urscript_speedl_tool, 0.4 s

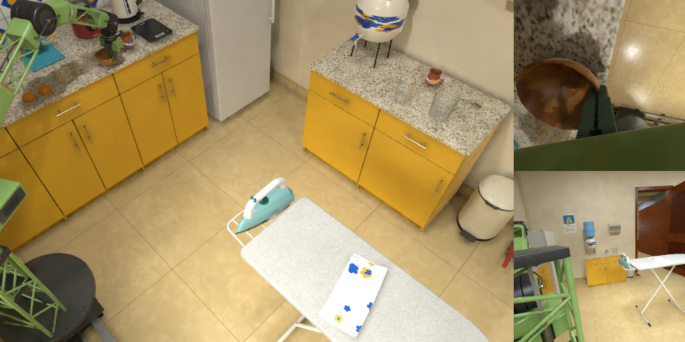R -773 1300 1863, -9 100 3, 93 10 -35, 2. Base. Camera 2231, 0 77 64, 100 0 0

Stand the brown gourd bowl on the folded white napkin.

speedl(in_tool([-0.015, 0.011, -0.076, 0.00, 0.00, 0.00]), a=5)
rq_move(255)
set_base([0.000, 0.000, 0.000])
